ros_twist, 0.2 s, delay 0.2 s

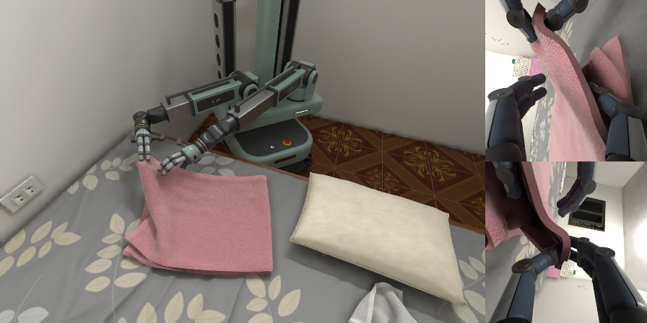R 374 -695 141, 100 -9 0, 2 24 97, 0, tips 0 -11 146, 12 6 148, -12 6 147. L 424 -636 88, 32 -91 -25, -32 15 -94, 58, tips 0 37 145, 12 -38 147, -12 -38 147. Camera 1068 -612 775, -63 28 -73, 39 92 1

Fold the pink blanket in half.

right_twist: {linear: {x: 0.000, y: 0.000, z: 0.000}, angular: {x: 0.00, y: 0.00, z: 0.00}}
right_gripper: {position: 0.000}
right_thumb: {thumb_x: 0.000, thumb_y: 0.000, thumb_z: 0.000}
right_index: {index_x: 0.000, index_y: 0.000, index_z: 0.000}
right_middle: {middle_x: 0.000, middle_y: 0.000, middle_z: 0.000}
left_twist: {linear: {x: 0.003, y: 0.005, z: 0.019}, angular: {x: -0.11, y: 0.07, z: 0.03}}
left_gripper: {position: 0.044}
left_thumb: {thumb_x: 0.000, thumb_y: -0.016, thumb_z: 0.000}
left_index: {index_x: 0.000, index_y: 0.014, index_z: 0.000}
left_middle: {middle_x: 0.000, middle_y: 0.013, middle_z: 0.000}
